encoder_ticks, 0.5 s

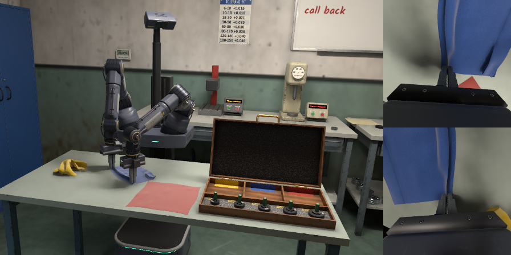R joints -30 57 -24 105 1 26 -35, 442 -97 17, 0 0 -100, 77 -64 0, 3. L joints 1 70 21 67 -48 59 -92, 589 79 19, 0 0 -100, -76 65 0, 2. Torso joints 596. Base. Camera 1917 612 636, -95 -18 -24, -20 98 3
1702,2693,1774,3241,2059,2349,1647,3,2057,2842,2287,2809,1500,2715,1001,2,596,0,0,2048

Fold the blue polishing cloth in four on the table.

1673,2629,1759,3253,2048,2406,1657,0,2047,2797,2301,2818,1519,2753,996,0,597,0,0,2048
